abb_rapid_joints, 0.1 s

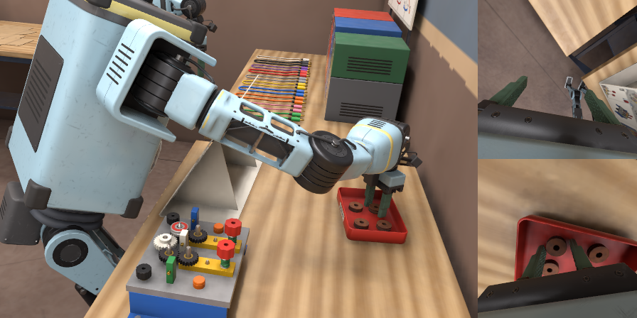R joints 82 37 -61 64 65 -88 28, 595 -346 16, 0 -1 -100, -11 -99 1, 46. L joints 114 75 -86 117 -87 95 -137, 411 381 208, 0 0 -100, 0 -100 0, 110. Torso joints 444. Base. Camera -268 -1039 654, 47 76 -45, 86 -51 6
T_ROB_R: MoveAbsJ [81.8,37.3,-61.5,64.4,64.5,-87.8,28.1], vmax, fine, tool0;
T_ROB_R: g_MoveTo 45.7;
T_ROB_L: MoveAbsJ [114.4,75.1,-86.1,117.5,-86.6,95.1,-137.4], vmax, fine, tool0;
T_ROB_L: g_MoveTo 110.0;
Set_torso [444.5];
Set_base [0.0,0.0,0.0];

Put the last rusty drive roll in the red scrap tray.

T_ROB_R: MoveAbsJ [81.9,37.3,-61.5,64.5,64.5,-88.0,28.2], vmax, fine, tool0;
T_ROB_R: g_MoveTo 50.7;
Set_base [0.1,0.0,0.0];
